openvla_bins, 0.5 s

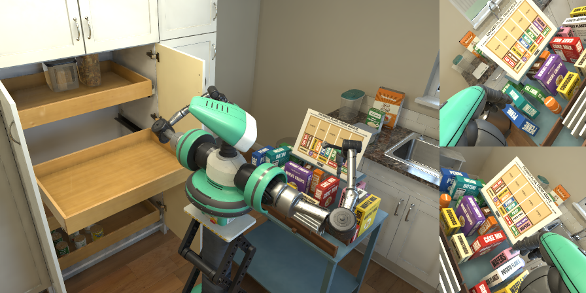R 535 97 1615, 0 81 58, 26 -56 79, 96, tips 15 -12 123, 21 106 124, 4 106 125, -13 107 122, -28 104 102. L 78 -133 1989, 4 84 54, -95 20 -24, 96, tips 15 12 123, 21 -106 124, 4 -106 125, -13 -107 122, -28 -104 102. Base. Camera 2153, 4 -86 -50

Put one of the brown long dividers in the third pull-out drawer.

128 128 128 128 128 128 255 128 128 128 128 128 128 128 128 128 128 128 128 128 128 128 128 128 128 128 128 128 255 128 128 128 128 128 128 128 128 128 128 128 128 128 128 128 150 141 113
